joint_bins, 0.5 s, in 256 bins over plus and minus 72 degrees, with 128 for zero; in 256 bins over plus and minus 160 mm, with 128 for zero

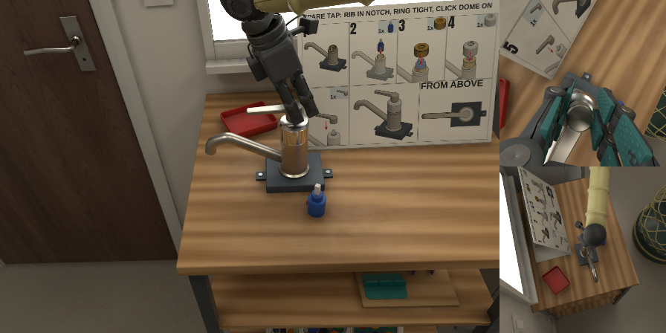R joints 123 13 58 76 117 96 148, 826 -49 1021, -6 -34 -94, -99 14 1, 31. Torso joints 506. Camera 272 209 1450, 70 -19 -69, -33 -94 -7

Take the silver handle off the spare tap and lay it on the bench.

130 129 129 127 130 130 126 0 128
